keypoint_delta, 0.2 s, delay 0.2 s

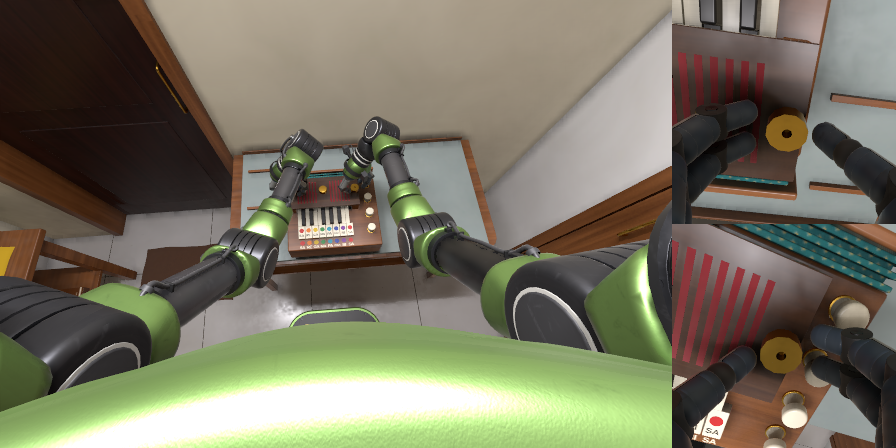R 64 879 477, 1 100 0, 85 -1 53, 36, tips 0 -27 146, 12 26 147, -12 25 146. L -149 879 460, 1 100 -1, -99 1 -12, 36, tips 0 28 145, 12 -26 147, -12 -26 146. Base. Camera 1044, 0 93 36, 100 0 0

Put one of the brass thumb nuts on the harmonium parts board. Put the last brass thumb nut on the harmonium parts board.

R500499499497499556500500443t500500500i500500500m500500500 L500500499519500557478501445t500500500i500500500m500500500 B500500500
